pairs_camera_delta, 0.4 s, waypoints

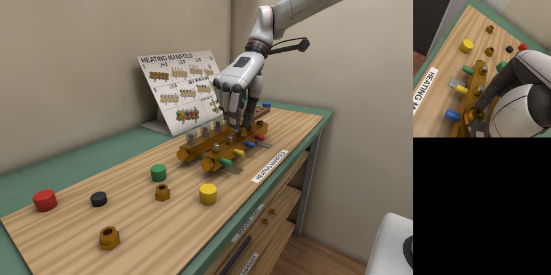R 95 -34 626, 2 91 41, -72 29 -63, 7, tips 21 46 176, 23 85 177, 10 64 89, -14 61 80, -31 60 72. Base. Camera 321, -2 -91 -41

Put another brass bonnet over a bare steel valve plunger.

position x=+2 y=+1 z=-1 rotation rx=-0.1 ry=+16.1 rz=+7.3 grip=-7 thumb thumb_x=+4 thumb_y=+20 thumb_z=-6 index index_x=+2 index_y=-15 index_z=-5 middle middle_x=+0 middle_y=+0 middle_z=+0 ring ring_x=-1 ring_y=+0 ring_z=+0 little little_x=+1 little_y=-1 little_z=+1 | base forward=+0 left=+0 turn_left=+0.0
